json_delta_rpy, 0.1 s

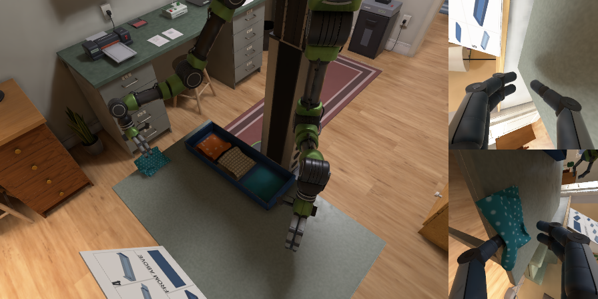R 644 -161 47, 3 86 -51, 1 51 86, 44, tips 0 -31 146, 12 30 146, -12 30 147. L 532 535 124, 83 37 -42, -38 -17 -91, 22, tips 0 20 146, 12 -19 147, -12 -19 147. Base. Camera 848 657 950, -39 -51 -77, -74 67 -7

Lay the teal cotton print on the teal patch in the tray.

{"right": {"grip": 0.27, "thumb": {"thumb_x": 0.0, "thumb_y": 1.7, "thumb_z": 0.0}, "index": {"index_x": 0.0, "index_y": -1.6, "index_z": 0.0}, "middle": {"middle_x": 0.0, "middle_y": -1.6, "middle_z": 0.0}}}
